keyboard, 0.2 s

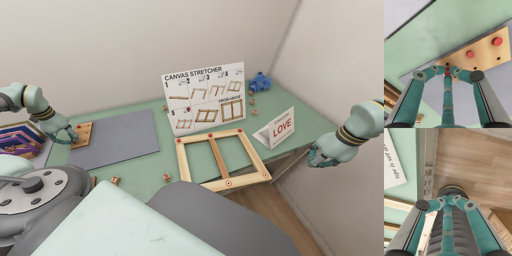R 439 464 242, 0 100 1, 2 1 -100, 0, tips 0 -6 146, 4 3 147, -5 2 147. L -554 517 390, 0 100 0, -34 0 94, 10, tips 0 12 147, 12 -8 147, -12 -6 146. Base. Head 27 48. Camera 1420, 0 75 67, 100 0 0

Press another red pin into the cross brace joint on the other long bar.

R> z48 L> d33 r6 s1 x10
